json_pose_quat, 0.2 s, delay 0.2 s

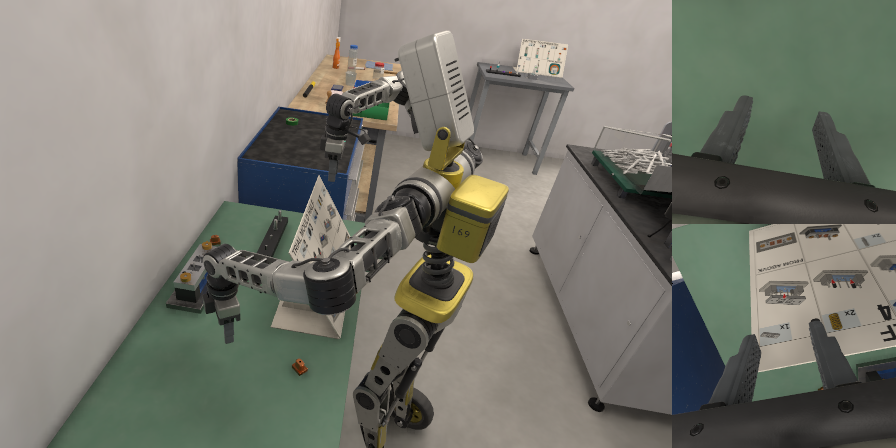R 366 4 302, 0 0 -100, -42 91 0, 44. L 317 516 93, 0 0 -100, -85 52 0, 54. Base. Camera -248 1038 910, 41 -73 -55, -83 -54 9
{"right": {"position": [0.366, 0.004, 0.302], "rotation": [0.001, 0.216, -0.976, -0.001], "gripper": 0.044}, "left": {"position": [0.317, 0.516, 0.093], "rotation": [0.000, 0.488, -0.873, 0.000], "gripper": 0.054}, "base": [0.000, 0.000, 0.000]}

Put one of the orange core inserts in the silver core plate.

{"right": {"position": [0.365, 0.004, 0.302], "rotation": [0.000, 0.217, -0.976, -0.001]}, "left": {"position": [0.222, 0.503, 0.070], "rotation": [0.001, 0.555, -0.832, -0.002]}}
